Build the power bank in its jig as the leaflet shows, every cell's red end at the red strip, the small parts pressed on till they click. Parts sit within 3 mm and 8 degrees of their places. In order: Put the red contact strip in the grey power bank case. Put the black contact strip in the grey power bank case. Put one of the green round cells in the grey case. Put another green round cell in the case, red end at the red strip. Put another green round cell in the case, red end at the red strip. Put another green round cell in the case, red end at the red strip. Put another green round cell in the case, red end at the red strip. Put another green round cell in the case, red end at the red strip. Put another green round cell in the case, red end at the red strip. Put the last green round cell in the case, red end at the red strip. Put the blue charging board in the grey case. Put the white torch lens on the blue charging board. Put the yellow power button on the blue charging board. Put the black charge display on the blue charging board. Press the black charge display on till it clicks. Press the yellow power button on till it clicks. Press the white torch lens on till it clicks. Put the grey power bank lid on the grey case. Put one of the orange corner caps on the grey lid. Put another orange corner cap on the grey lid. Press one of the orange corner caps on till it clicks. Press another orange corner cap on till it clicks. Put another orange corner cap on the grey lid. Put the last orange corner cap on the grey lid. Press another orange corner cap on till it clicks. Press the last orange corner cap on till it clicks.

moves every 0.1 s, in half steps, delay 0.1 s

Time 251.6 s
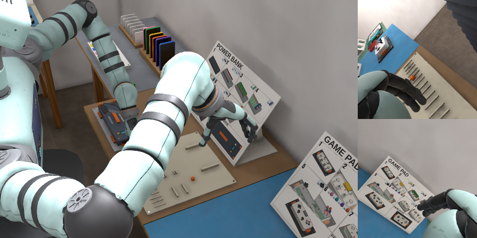C540 R523641407500600500597500524081t513490603i518589604m503589605e471612334 L463747508501600500457500590025t513479604i520442605m506442605e421646562

L559498389
L555508398
L545518413
L527528446
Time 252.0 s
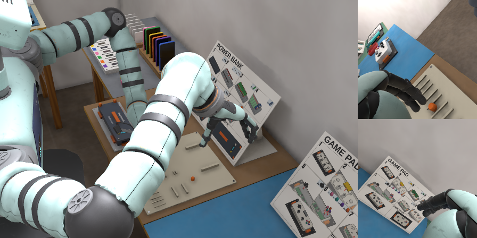C540 R523641407500600500597500524081t513490603i518589604m503589605e471612334 L477750483500600500457500590025t513479604i520442605m506442605e449646541

L511534478
L500524496
hold
hold
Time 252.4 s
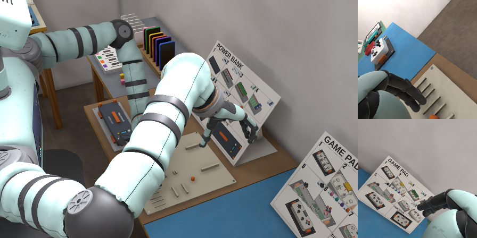C540 R523641407500600500597500524081t513490603i518589604m503589605e471612334 L479755480501600500457500590025t513479604i520442605m506442605e451651538

hold
hold
hold
L499498503
